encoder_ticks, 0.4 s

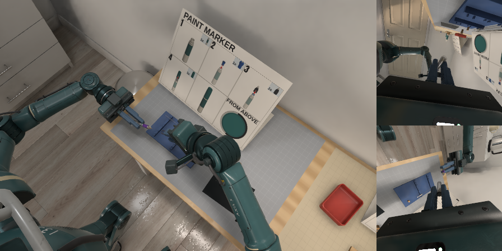R joints 80 27 -62 97 -79 72 -112, 457 41 230, 0 72 -69, 0 69 72, 11. L joints 30 54 -31 93 142 -70 97, 448 179 130, 0 -100 -9, 100 1 0, 10. Torso joints 255. Base. Camera 286 -167 898, 31 26 -91, 65 -76 0
2960,2353,1348,3156,1149,2864,776,11,2386,2659,1695,3102,3665,1248,3155,10,255,0,0,2048

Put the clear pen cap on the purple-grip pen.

2927,2335,1341,3180,1119,2804,795,0,2386,2659,1694,3102,3665,1249,3155,0,255,0,0,2048
